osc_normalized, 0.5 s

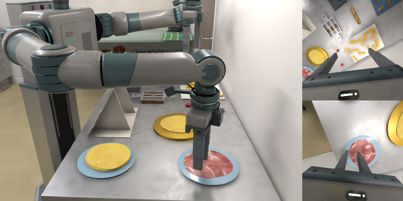R 766 -281 53, 0 3 -100, 0 100 3, 36. L 543 261 221, 0 0 -100, 0 100 0, 128. Camera 913 -831 478, -43 81 -41, 89 46 -2

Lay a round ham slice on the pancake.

[0.008, 0.000, -0.052, 0.000, 0.000, 0.000, 0.44, 0.000, 0.000, 0.000, 0.000, 0.000, 0.000, -1.00]
